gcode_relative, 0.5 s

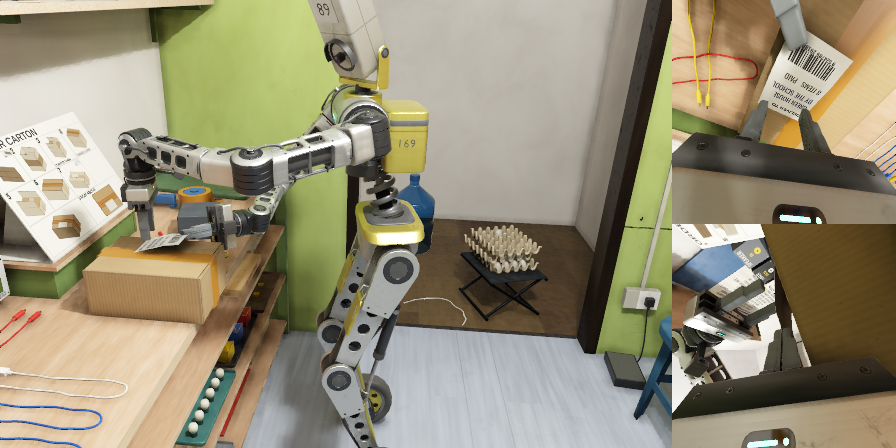R 483 221 139, 79 61 7, -9 23 -97, 0. L 569 232 156, 0 -1 -100, -4 100 -1, 44. Base. Camera 239 1469 675, -8 -92 -38, -100 9 1

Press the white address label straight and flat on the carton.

T1 G91 G1 X0.0 Y0.0 Z0.5 A0.0 B0.0 C0.0 S0.8
T2 G91 G1 X0.5 Y1.2 Z-10.0 A0.7 B-0.2 C-0.5 S44.1
